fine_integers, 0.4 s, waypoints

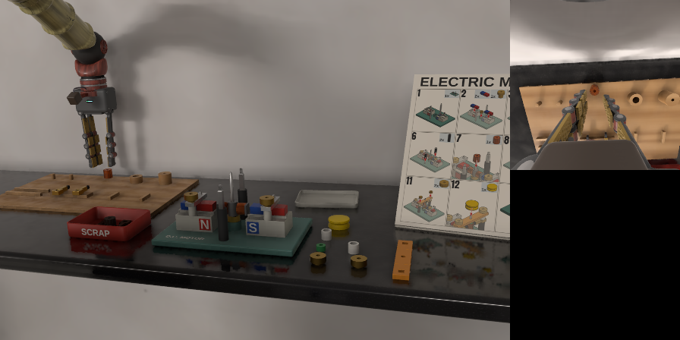R 848 -124 64, 0 0 -100, -28 -96 0, 34. Camera -516 -565 376, 97 4 -26, 3 -100 -5
84829,-12410,6355,31052,-4436,13,3363

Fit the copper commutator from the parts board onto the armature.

86167,-12719,4909,31090,-4398,41,3362
